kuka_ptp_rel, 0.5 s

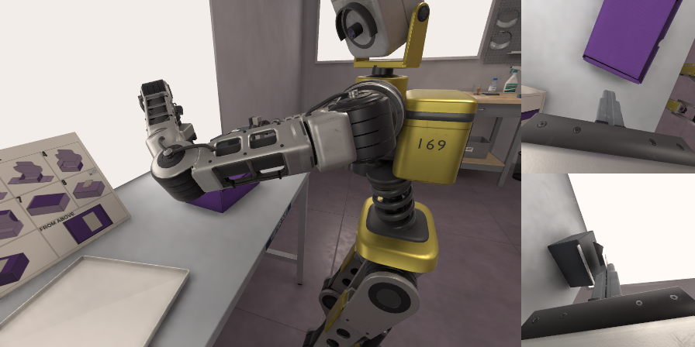R joints 54 56 -67 64 -71 -9 58, 683 -454 127, 99 0 -14, 14 0 99, 0. L joints 73 26 -54 77 79 -104 -36, 526 122 171, -1 -24 -97, -99 -15 5, 0. Torso joints 444. Base. Camera 10 643 438, 42 -82 -40, -90 -44 -3

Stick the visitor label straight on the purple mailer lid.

R: PTP_REL {A1 11.95, A2 8.08, A3 -20.08, A4 25.65, A5 36.78, A6 -19.71, A7 -28.52}
L: PTP_REL {A1 0.02, A2 -0.03, A3 -0.01, A4 -0.07, A5 -0.01, A6 0.00, A7 -0.02}
